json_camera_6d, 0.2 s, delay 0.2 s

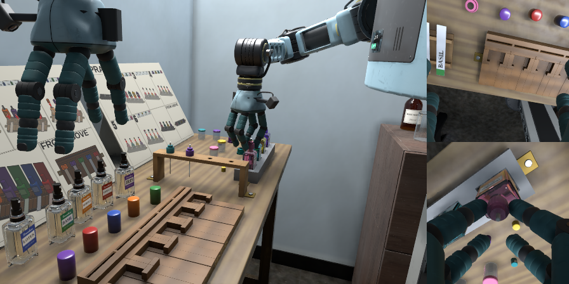R 83 0 803, -4 96 27, -79 13 -59, 17, tips 19 -16 132, 19 17 132, -19 16 131, -19 -16 131. L -149 -20 358, -4 96 27, 13 -26 96, 112, tips 19 66 131, 19 -66 131, -19 -66 131, -19 66 131. Base. Camera 301, 4 -96 -27
{"right": {"position": [0.083, 0.000, 0.803], "rotation": [0.607, 0.233, -0.760, -0.794, 0.133, -0.593], "gripper": 0.017, "thumb": [0.019, -0.016, 0.132], "index": [0.019, 0.017, 0.132], "middle": [-0.019, 0.016, 0.131], "ring": [-0.019, -0.016, 0.131]}, "left": {"position": [-0.149, -0.020, 0.358], "rotation": [-0.991, -0.069, 0.113, 0.127, -0.259, 0.957], "gripper": 0.112, "thumb": [0.019, 0.066, 0.131], "index": [0.019, -0.066, 0.131], "middle": [-0.019, -0.066, 0.131], "ring": [-0.019, 0.066, 0.131]}, "base": [0.000, 0.000, 0.000]}

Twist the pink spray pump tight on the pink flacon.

{"right": {"position": [0.082, 0.001, 0.803], "rotation": [0.606, 0.234, -0.760, -0.794, 0.133, -0.593], "gripper": 0.018, "thumb": [0.019, -0.017, 0.131], "index": [0.019, 0.018, 0.131], "middle": [-0.019, 0.008, 0.131], "ring": [-0.019, -0.008, 0.131]}, "left": {"position": [-0.149, -0.020, 0.357], "rotation": [-0.991, -0.069, 0.113, 0.127, -0.260, 0.957], "gripper": 0.112, "thumb": [0.019, 0.066, 0.131], "index": [0.019, -0.066, 0.131], "middle": [-0.019, -0.066, 0.131], "ring": [-0.019, 0.066, 0.131]}, "base": [0.000, 0.000, 0.000]}
